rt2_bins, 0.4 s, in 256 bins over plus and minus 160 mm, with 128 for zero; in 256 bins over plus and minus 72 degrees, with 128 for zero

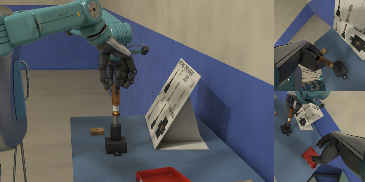R 423 -287 295, 1 0 -100, 89 46 0, 40, tips 15 19 124, 24 74 125, 6 74 125. L 451 -3 219, 0 0 -100, 12 -99 0, 18, tips 14 -30 124, 23 -63 125, 6 -63 124. Base. Camera 303 -1497 545, 14 97 -22, 99 -14 2

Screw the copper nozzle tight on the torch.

0 128 128 128 128 128 128 148 128 128 128 128 128 128 128 128 128 129 128 127 128 128 128 247 128 128 128 128 128 128 128 128 128 128 128 128
